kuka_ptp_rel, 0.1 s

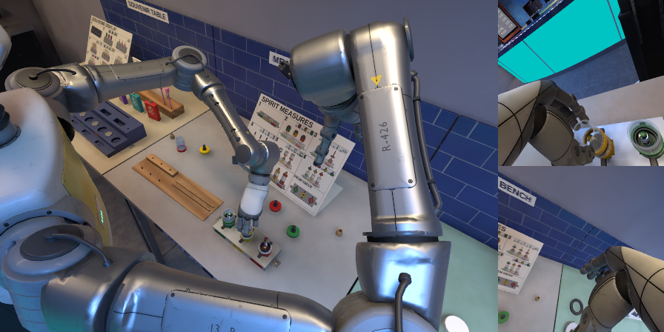R joints 77 63 -36 105 -109 99 -129, 600 -207 500, 0 0 -100, 100 0 0, 104, tips 9 -10 133, 25 112 135, 7 113 135, -11 113 131. L joints 78 30 -92 100 115 -50 -66, 477 -46 109, -1 1 -100, 71 70 0, 33, tips 14 -25 134, 26 -74 135, 7 -73 135, -11 -46 60. Torso joints 869. Base. Camera 226 -494 892, 35 60 -72, 87 -49 1

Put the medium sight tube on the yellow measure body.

L: PTP_REL {A1 0.01, A2 -0.35, A3 -0.11, A4 -0.40, A5 0.03, A6 -0.24, A7 0.13}
L: GRIP(18.0)
